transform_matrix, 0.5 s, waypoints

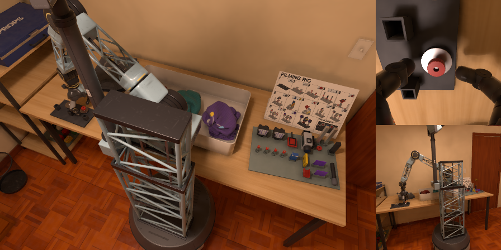R 204 654 46, -3 1 -100, 99 -11 -3, 60, tips 0 -48 175, 30 125 157, 0 35 162, -30 121 160. Base. Camera -507 -310 1181, 57 22 -79, 36 -93 0
matrix: 0.108 0.994 -0.032 0.204 0.994 -0.107 0.014 0.654 0.011 -0.033 -0.999 0.046; gripper: 0.060; thumb: 0.000 -0.048 0.175; index: 0.030 0.125 0.157; middle: 0.000 0.035 0.162; ring: -0.030 0.121 0.160
base: 0.000 0.000 0.000

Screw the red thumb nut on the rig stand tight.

gripper: 0.041; thumb: 0.000 -0.038 0.160; middle: 0.000 0.026 0.160; ring: -0.030 0.126 0.156
